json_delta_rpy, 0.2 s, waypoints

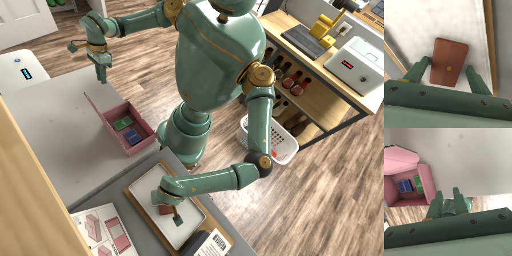R 477 -221 144, 21 24 -95, 2 -97 -24, 22. L 553 334 29, 0 0 -100, 85 -52 0, 79. Base. Camera 672 372 785, -47 -24 -85, -72 66 22

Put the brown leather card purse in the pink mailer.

{"right": {"position": {"x": 0.1, "y": -0.1, "z": -0.1}}, "left": {"position": {"x": 0.4, "y": 0.0, "z": 0.4}, "grip": 0.65}}
